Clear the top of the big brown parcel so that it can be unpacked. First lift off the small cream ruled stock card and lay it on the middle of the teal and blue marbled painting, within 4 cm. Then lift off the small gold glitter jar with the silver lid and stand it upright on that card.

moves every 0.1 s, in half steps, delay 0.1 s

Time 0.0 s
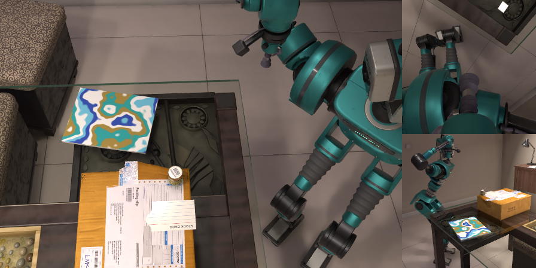C558 R545698420500600500424500565040e534686482

hold
R491504489500502500500
R478512471500504500500
R465518453500508500500
R452522440500510500500
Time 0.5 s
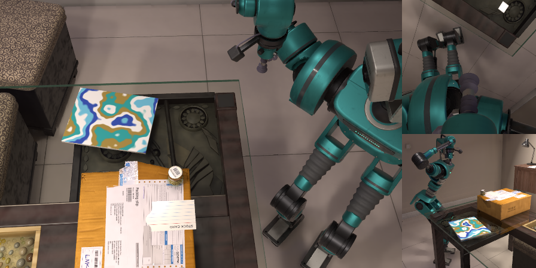C558 R542699416500600501426500567040e534685481

R443528429500512500500
R440532421499512501500
R437532418499512501500
R436534417499514501500
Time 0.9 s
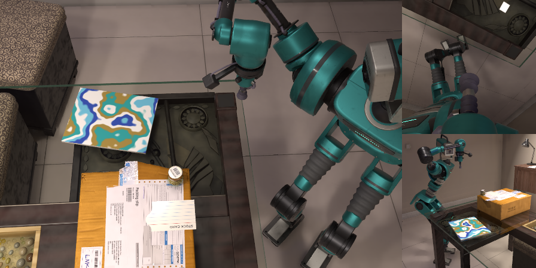C558 R529706400501600501432499573040e533676472

R434536415499514501500
R435534414497514500500
R436534417497514500500
R437536418497512503500e468506417
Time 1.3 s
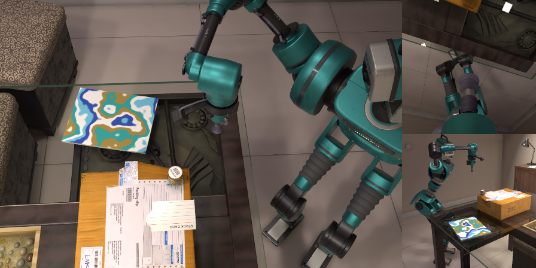C558 R513714379501600501441500581040e527668449

R437540418497512503500e458528419
R437546421499514501500e458538419
R440552424499512501500e463548420
R441556425499512501500e468552423
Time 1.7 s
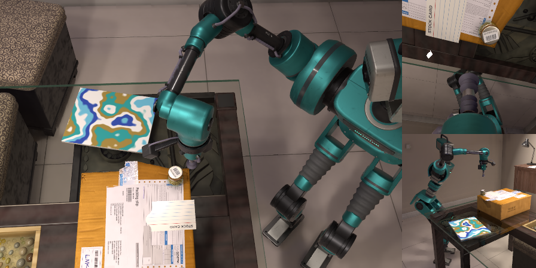C558 R501723364501600501448499585040e520673435

R450558436499510501500e474554431
R462558450497508500500
R475554468497506500500e484544468
R487546482499504501500
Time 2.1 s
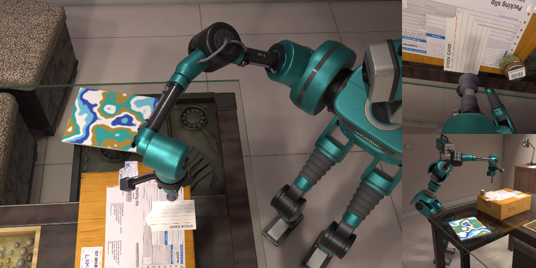C558 R492735352501600501454500589040e515684420

R493530493
R499512499
hold
hold
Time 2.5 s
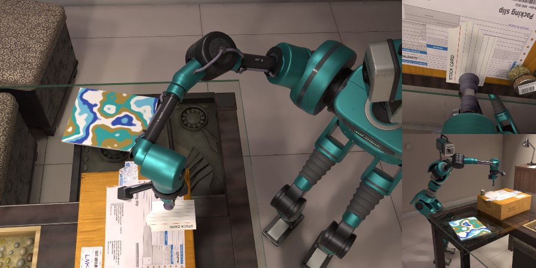C558 R490741350501600501455500589040e513688417

R500502500
R499518501
R499538501
R499550501
R499552499500500500460
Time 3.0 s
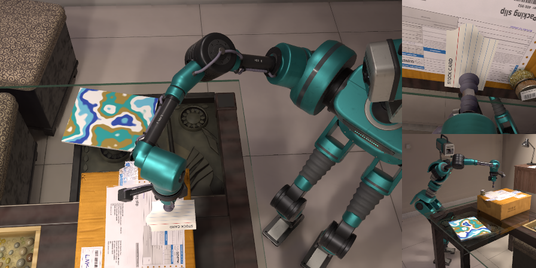C558 R490745350501600501455500589040e513690418

R499546499
R500536500
R501526501
R499516501
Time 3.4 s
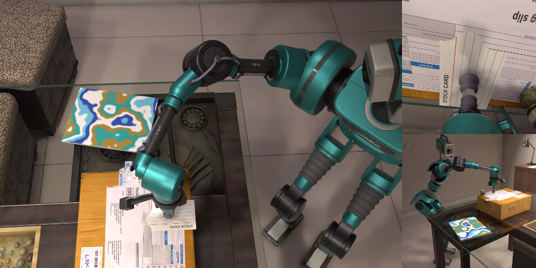C558 R490756350501600501455500589000e511694416

R499510501
R499504501
R500494500
R500478500e500498506
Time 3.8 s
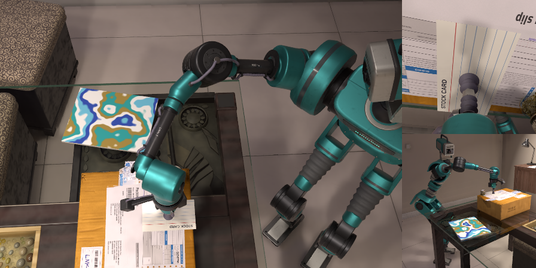C558 R490757350500600500455500589000e511694417

R500452500
R500436500
R500434500
R500444500
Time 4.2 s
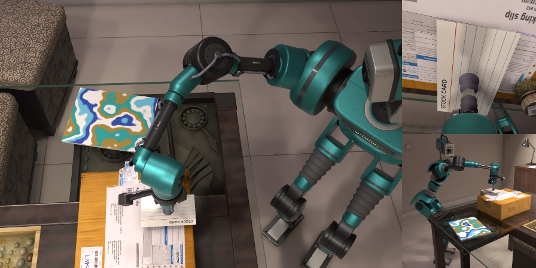C558 R490746350500600500455500589000e513690418

R500468500
R500490500
hold
hold
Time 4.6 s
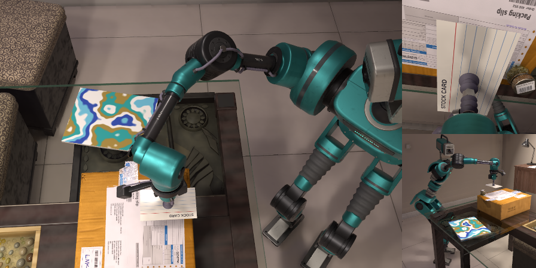C558 R490740350501600501455500589000e513688418

R491498519500504500500
R478496540500510500500
R468494560500516500500
R462494572500518500500
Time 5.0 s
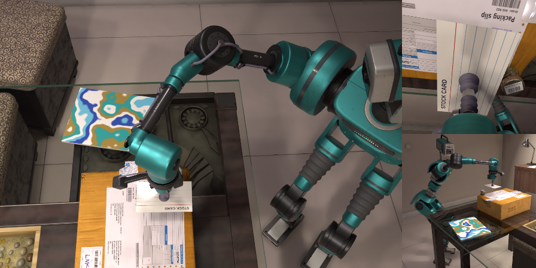C558 R487739356500600500460500591000e513688422

R457496583500522500500
R453500590500524500500
R453506593500522500500
R454510595503522500500
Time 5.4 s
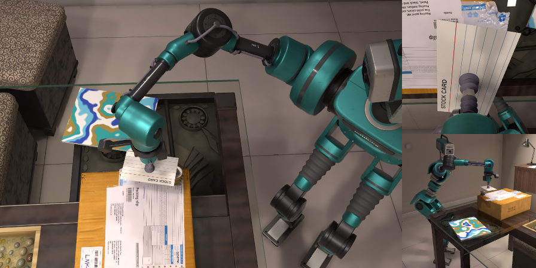C558 R477739375501600500475501597000e512689436

R454514592503524500500e500526561
R452518592500524500500
R452524592500524500500
R453528590501522501500
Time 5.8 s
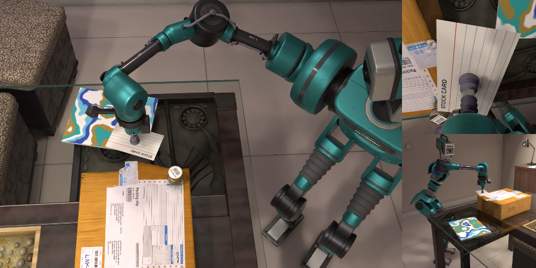C558 R466742396501600500493501600000e512694450

R454532586501522501500
R456536585500522500500
R457542583500522500500
R458548582501520501500
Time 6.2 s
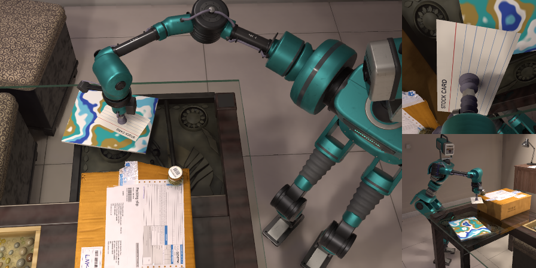C558 R456750416501600500510500599000e513700458

R460554577501520501500
R462564572501520501500
R466572565500516500500
R470578557500514500500
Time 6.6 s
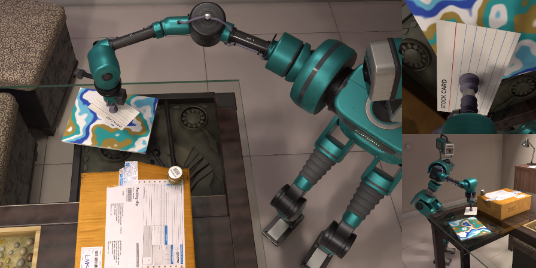C558 R447763433501600500525500597000e512706460

R479578543501510501500
R487572526500506503500
R492560512
R496548504
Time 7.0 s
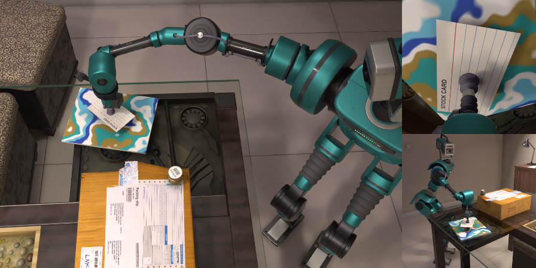C558 R443781441501600500532500595000e510715456

R499532499500500500500
R500518497
hold
R500502500
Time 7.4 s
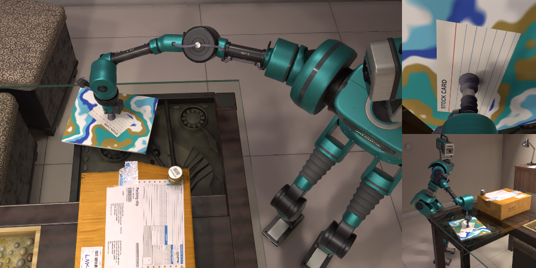C558 R443785441501600500532500595000e510718455

hold
hold
R500502500500500500530
hold
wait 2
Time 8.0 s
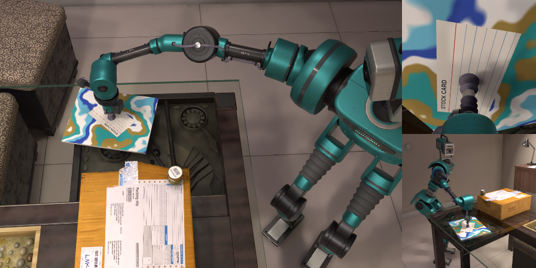C558 R443786441501600500532500595040e510718455

R500492500
R500478500
R503458497
R506440494
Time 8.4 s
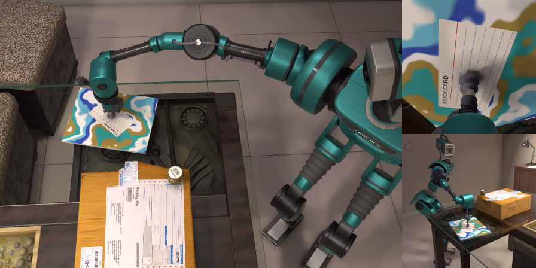C558 R443782441500600500532500595040e510716455

R512424484e512470525
R522414471
R533410460
R540414449
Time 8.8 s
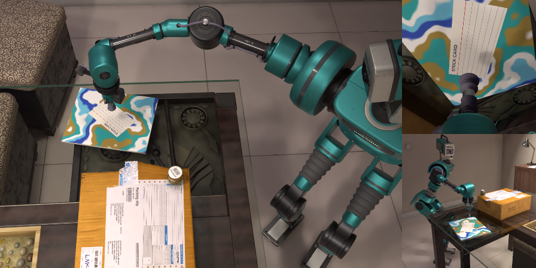C558 R446765436500600500532500595040e512710461

R546422439
R552430434
R555438428
R557448425e500480492
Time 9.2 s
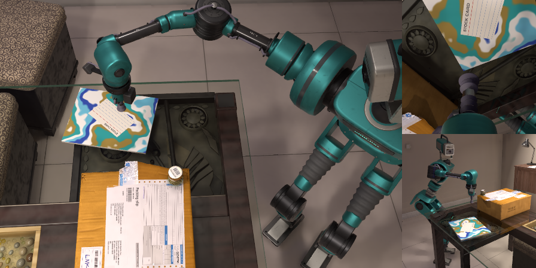C558 R457748423500600500532500595040e515703464

R559454423
R562460421
R563466419
R561472418
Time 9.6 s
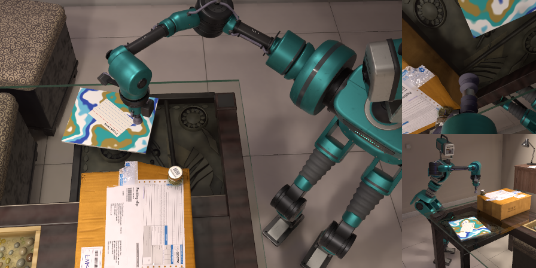C558 R470739406500600500532500595040e515698462

R563478416
R564484415
R560488422e496476455
R553494432
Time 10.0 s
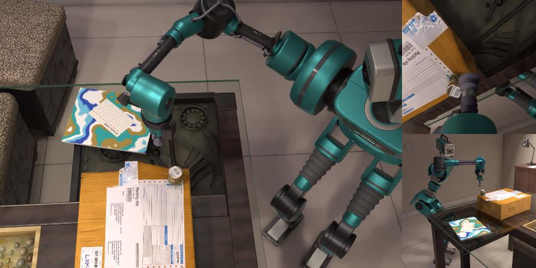C558 R486734386500600501532499595040e514689450

R542498444
R533498457
R520498473
hold
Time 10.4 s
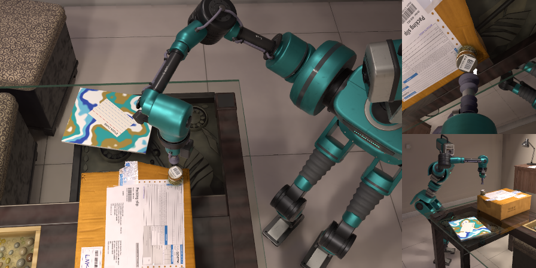C558 R493733376500600500532500595040e514686443

hold
hold
R500500500
R500504500
R499528499
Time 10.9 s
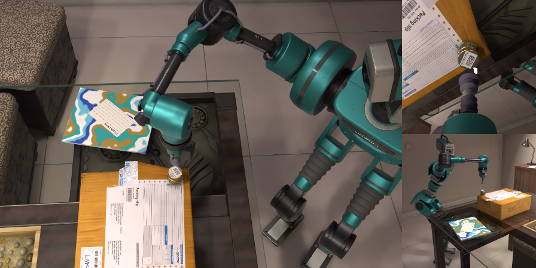C558 R493733376501600500532500595040e514686443

R496550499500500500460
R497554500
R500546500
R500532500
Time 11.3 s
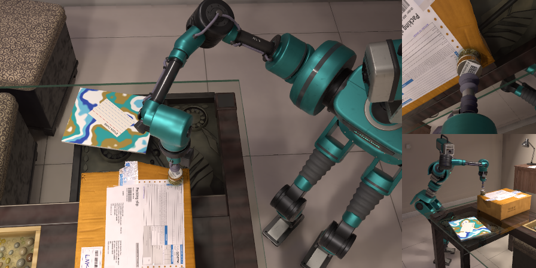C558 R493742375501600500532500595040e513688443

R500522500
R500512500
R500506500
R499494501
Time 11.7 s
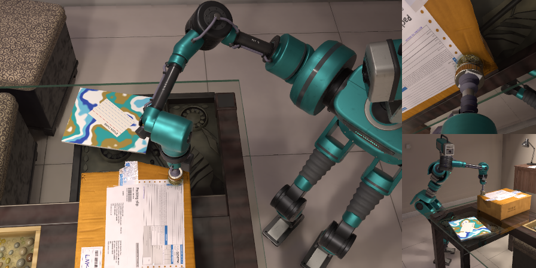C558 R493747375500600500532500595000e512690442

R499478501
R501456501
R503446500
R501464499
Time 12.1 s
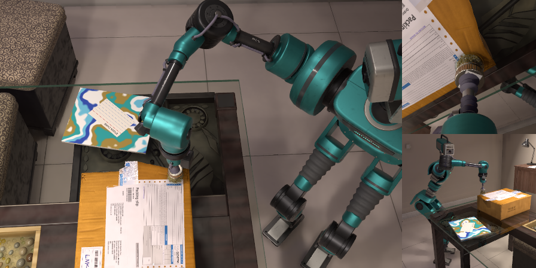C558 R493742376501600500532500595000e513688443

hold
R500498500
hold
R497500503
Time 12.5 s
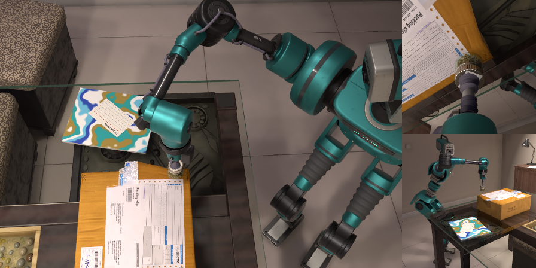C558 R493737376501600500532500595000e514686443

R485500519
R471500536e497518530
R460502553
R451506564
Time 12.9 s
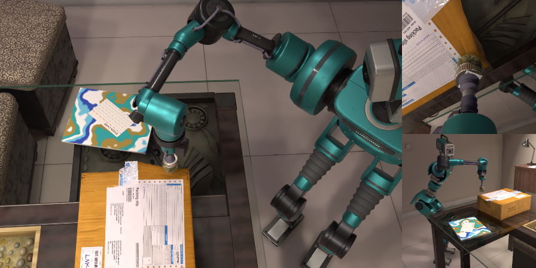C558 R487737383501600500532500595000e513690449

R444506574
R439510582
R437514584
R437516584
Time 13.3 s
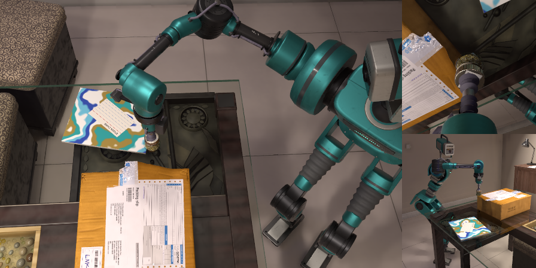C558 R476739398501600500532500595000e514694456

R439520585
R439526585
R439532582
R440536578
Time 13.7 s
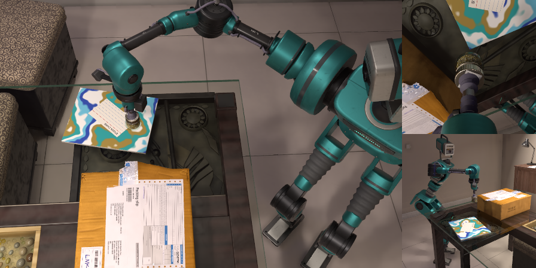C558 R462745417501600500532500595000e515700463

R441542577
R443550572
R447560565
R453568555
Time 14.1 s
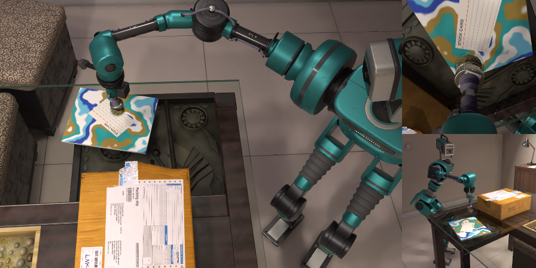C558 R448757435501600500532500595000e513705462

R467570540
R479566525
R490556510
R497544500
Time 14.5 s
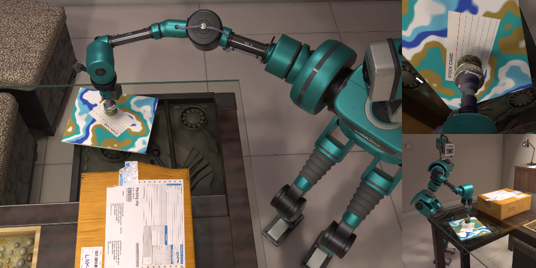C558 R443771441501600500532500595000e511711458

R499528499
R499516499
hold
R501502499
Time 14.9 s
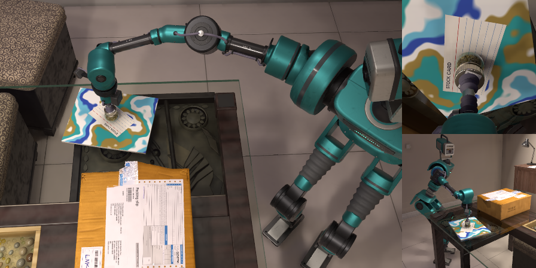C558 R443775441500600500532500595000e511713457

hold
hold
R500502500500500500530
hold
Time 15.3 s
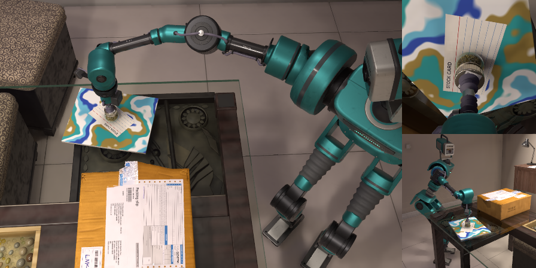C558 R443775441500600500532500595000e511713457

hold
hold
R500498500
R500490500
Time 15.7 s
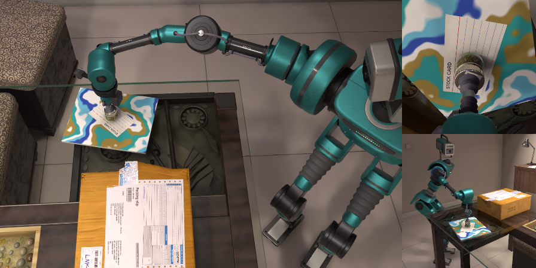C558 R443775441500600500532500595040e511713457

R500478500
R500462500
R500448500e503488508
R500440500
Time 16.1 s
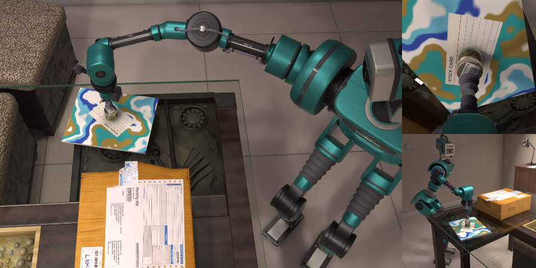C558 R443769441500600500531500595040e511711458

R500438500
R500448500
R500464500
R500482500
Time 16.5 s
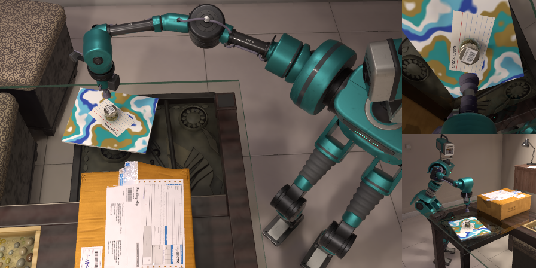C558 R443757441500600500532500595040e512707460

R501494499
hold
hold
hold
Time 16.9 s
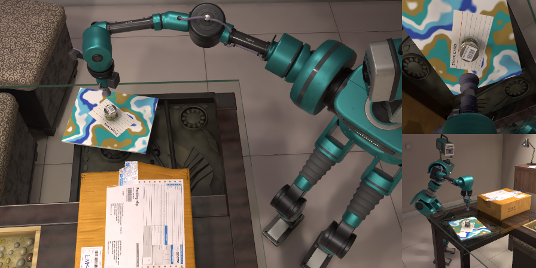C558 R443755441500600500532500595040e512706459

hold
hold
hold
hold
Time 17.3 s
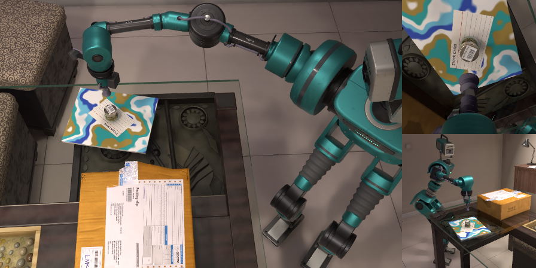C558 R443755441500600500532500595040e512706459

hold
hold
hold
hold
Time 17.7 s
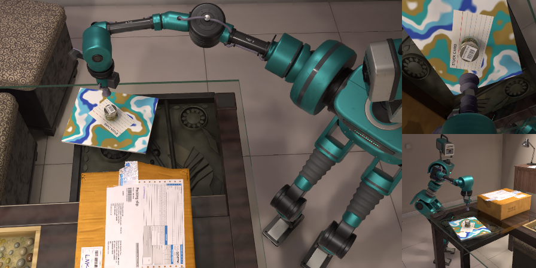C558 R443755441500600500532500595040e512706459

done
